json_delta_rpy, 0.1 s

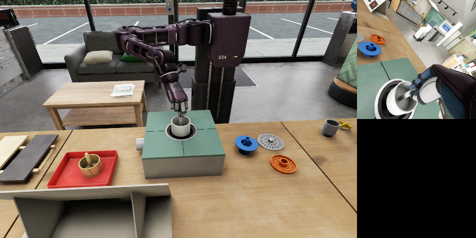R 433 -259 178, 3 3 -100, 93 37 4, 3, tips 13 31 104, 20 43 105, 5 48 105, -8 36 47, -18 35 42. Base. Camera 1027 -313 567, -82 6 -57, 8 100 -1

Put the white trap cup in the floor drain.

{"arm": {"position": {"x": -0.2, "y": -0.1, "z": -4.5}, "grip": 0.00}}
